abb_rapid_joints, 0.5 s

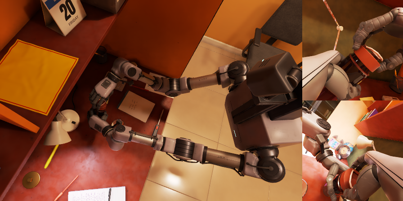R joints 50 4 80 49 -80 -39, 716 -151 233, 33 35 -88, 56 68 47, 53, tips 14 15 124, 24 82 125, 5 84 125, -13 76 121, -34 77 109. L joints 59 -20 34 52 -40 -8, 742 -150 157, 3 -86 -51, -95 14 -29, 25, tips 17 -23 122, 22 -66 124, 5 -59 122, -12 -64 120, -34 -77 109. Torso joints 339. Base. Camera 616 215 1125, -16 -39 -91, -99 8 14
T_ROB_R: MoveAbsJ [50.1,4.3,79.7,48.7,-79.6,-38.7], vmax, fine, tool0;
T_ROB_R: g_MoveTo 52.6;
T_ROB_R: Set_thumb [14.0,15.3,124.4];
T_ROB_R: Set_index [23.7,81.9,125.3];
T_ROB_R: Set_middle [5.0,83.8,125.3];
T_ROB_R: Set_ring [-13.3,75.5,121.5];
T_ROB_R: Set_little [-34.3,76.6,109.2];
T_ROB_L: MoveAbsJ [59.3,-20.0,34.3,51.7,-40.0,-8.2], vmax, fine, tool0;
T_ROB_L: g_MoveTo 24.6;
T_ROB_L: Set_thumb [16.7,-23.0,122.4];
T_ROB_L: Set_index [22.2,-65.9,123.6];
T_ROB_L: Set_middle [5.0,-59.5,121.9];
T_ROB_L: Set_ring [-12.4,-64.4,120.0];
T_ROB_L: Set_little [-34.3,-76.7,108.9];
Set_torso [339.1];
Set_base [0.0,0.0,0.0];

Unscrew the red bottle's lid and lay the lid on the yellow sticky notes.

T_ROB_R: MoveAbsJ [72.3,6.1,40.2,60.5,-97.0,-91.9], vmax, fine, tool0;
T_ROB_R: g_MoveTo 37.2;
T_ROB_R: Set_thumb [16.6,55.1,112.4];
T_ROB_R: Set_index [21.7,57.8,121.3];
T_ROB_R: Set_middle [5.0,67.5,122.1];
T_ROB_R: Set_ring [-13.4,70.6,120.7];
T_ROB_R: Set_little [-33.7,76.6,109.2];
T_ROB_L: MoveAbsJ [59.0,-19.6,35.4,52.1,-40.7,-9.0], vmax, fine, tool0;
T_ROB_L: g_MoveTo 9.4;
T_ROB_L: Set_thumb [16.6,-48.8,115.9];
T_ROB_L: Set_index [21.2,-49.5,119.4];
T_ROB_L: Set_middle [5.0,-60.5,122.0];
T_ROB_L: Set_ring [-12.3,-60.4,119.7];
T_ROB_L: Set_little [-34.3,-73.8,108.9];
Set_base [0.1,0.2,0.0];
